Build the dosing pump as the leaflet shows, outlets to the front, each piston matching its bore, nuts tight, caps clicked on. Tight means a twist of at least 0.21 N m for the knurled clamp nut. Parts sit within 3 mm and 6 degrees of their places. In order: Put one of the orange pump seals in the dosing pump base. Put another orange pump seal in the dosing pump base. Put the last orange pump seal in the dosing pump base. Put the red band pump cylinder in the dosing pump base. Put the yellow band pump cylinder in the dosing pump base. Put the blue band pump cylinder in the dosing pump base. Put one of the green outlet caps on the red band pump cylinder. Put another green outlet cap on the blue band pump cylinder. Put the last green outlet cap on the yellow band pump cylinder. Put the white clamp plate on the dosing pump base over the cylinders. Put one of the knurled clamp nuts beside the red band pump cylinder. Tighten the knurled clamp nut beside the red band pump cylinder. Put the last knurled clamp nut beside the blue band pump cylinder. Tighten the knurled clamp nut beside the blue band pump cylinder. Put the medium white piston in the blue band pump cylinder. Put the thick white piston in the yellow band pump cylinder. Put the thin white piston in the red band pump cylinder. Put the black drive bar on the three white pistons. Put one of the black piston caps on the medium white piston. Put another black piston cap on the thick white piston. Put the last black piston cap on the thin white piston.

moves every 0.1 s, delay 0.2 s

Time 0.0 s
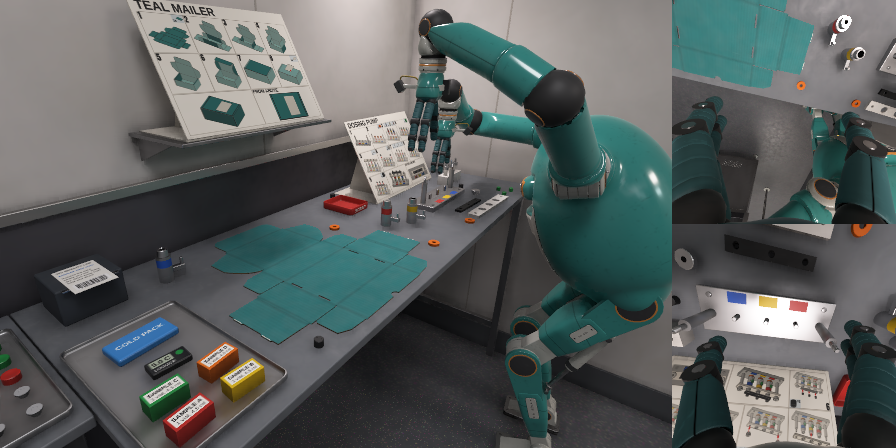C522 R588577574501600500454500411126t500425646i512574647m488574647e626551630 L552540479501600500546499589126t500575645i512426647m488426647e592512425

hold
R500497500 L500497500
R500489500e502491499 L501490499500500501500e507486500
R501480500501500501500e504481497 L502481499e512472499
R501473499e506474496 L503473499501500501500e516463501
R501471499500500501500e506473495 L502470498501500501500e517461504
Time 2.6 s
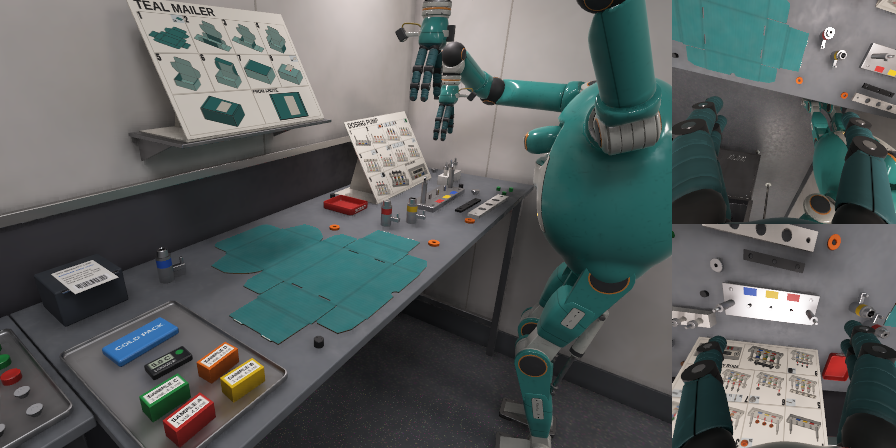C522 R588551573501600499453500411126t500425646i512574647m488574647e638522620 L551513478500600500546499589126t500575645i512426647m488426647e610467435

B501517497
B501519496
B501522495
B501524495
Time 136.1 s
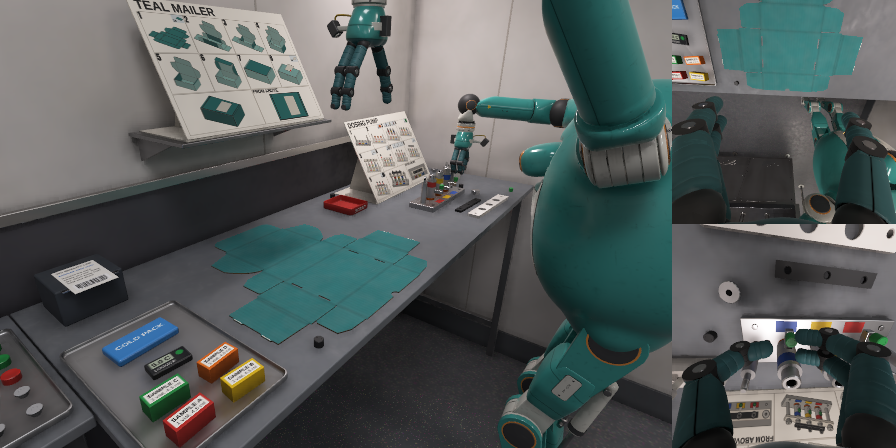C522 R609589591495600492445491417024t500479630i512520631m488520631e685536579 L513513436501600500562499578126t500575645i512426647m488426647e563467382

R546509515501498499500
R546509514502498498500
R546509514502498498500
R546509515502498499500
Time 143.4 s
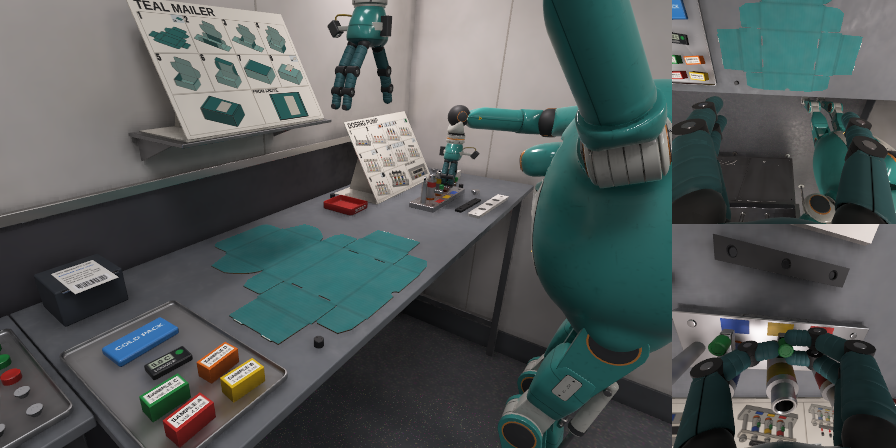C522 R595597577494599492453490413004t500488629i512509630m488508630e674544578 L513513436501600500562499578126t500575645i512426647m488426647e563467382

hold
hold
hold
hold
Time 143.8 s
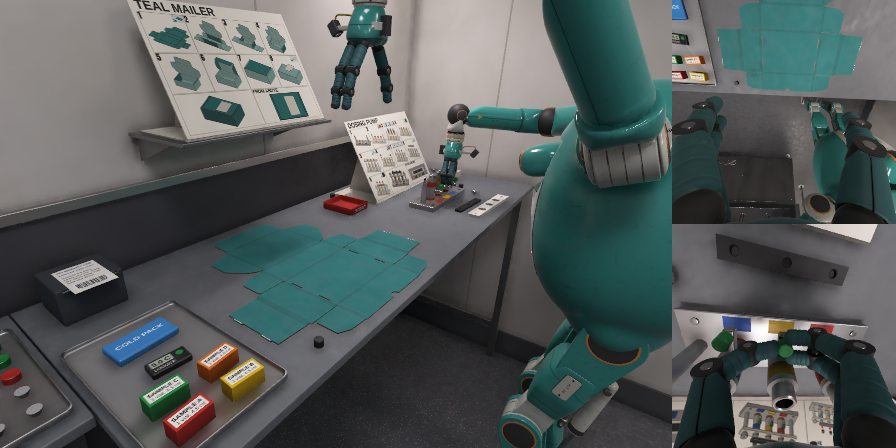C522 R595596577494599492453490413004t500487629i512509631m488508630e674543578 L513513436501600500562499578126t500575645i512426647m488426647e563467382

R500500499
R500501498
hold
Rt500504499i500495497m500496498
Rt500501499i500498499m500499499
Rt500499500i500501500m500501500
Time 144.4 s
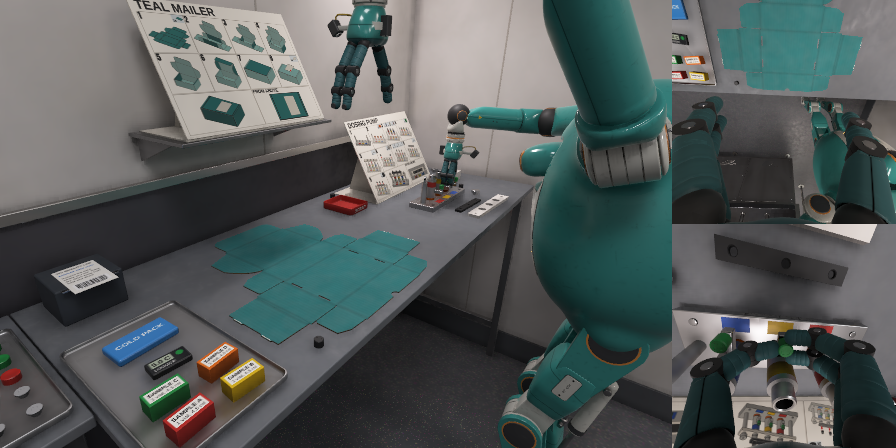C522 R595597577494599492453490413004t500487629i512509631m488508630e674543578 L513513436501600500562499578126t500575645i512426647m488426647e563467382

Rt500498500i500502500m500503500
Rt500497500i500504500m500504500
Rt500496500i500505500m500505500
Rt500496500i500506500m500506500
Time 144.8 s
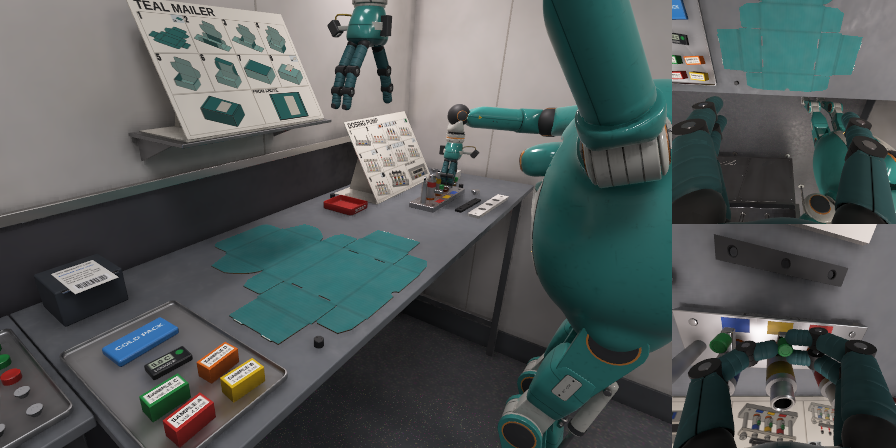C522 R595597577494599492453490413008t500485630i512510631m488510630e674543578 L513513436501600500562499578126t500575645i512426647m488426647e563467382

hold
Rt500501500
Rt500501500
hold
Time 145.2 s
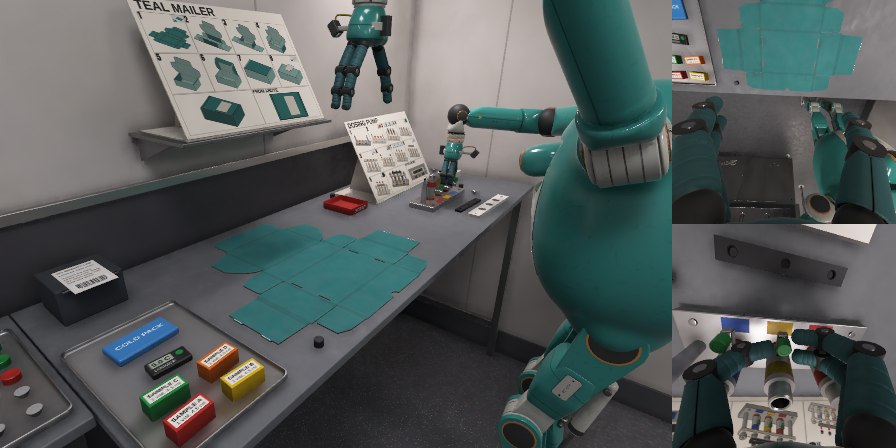C522 R595597577494599492453490413018t500481629i512516631m488516630e674543578 L513513436501600500562499578126t500575645i512426647m488426647e563467382

hold
R500498500
R500489500
R499481500
R499486500
hold
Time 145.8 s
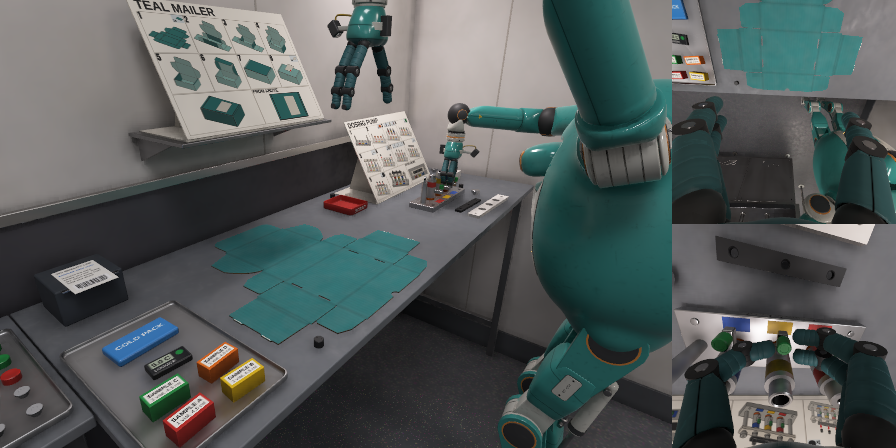C522 R595595577494599492453490413017t500482629i512516631m488516630e674543578 L513513436501600500562499578126t500575645i512426647m488426647e563467382

hold
hold
hold
R507494497500492500500t500492500i500508499m500508500
R514490494501484499500t500487501i500513500m500513500
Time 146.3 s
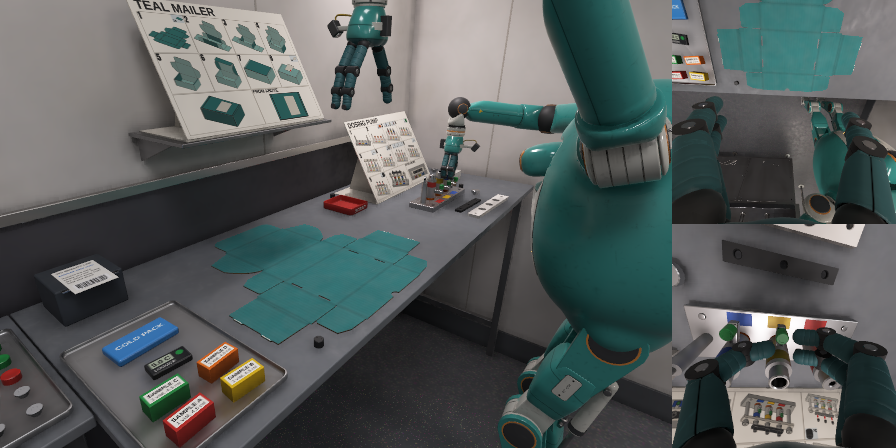C522 R595591577494599492453490413017t500482629i512516631m488516630e673541578 L513513436501600500562499578126t500575645i512426647m488426647e563467382

R522496490502474499500
R528505487502466500500i500507500
R531509486502463500500
R532509486503463500500
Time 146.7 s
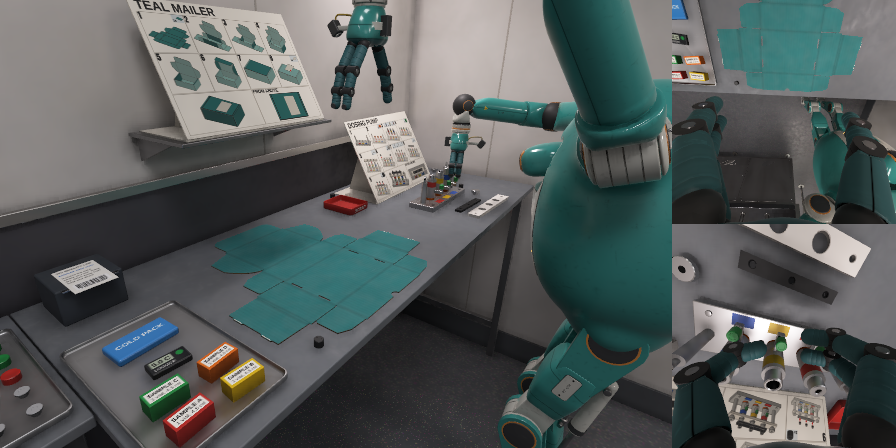C522 R600589574496600493474492404037t500472630i512526631m488526630e677539579 L513513436501600500562499578126t500575645i512426647m488426647e563467382

R531509486503463499500t500500499
R531508486502463499500
R531509486502463499500
R529510487502465499500
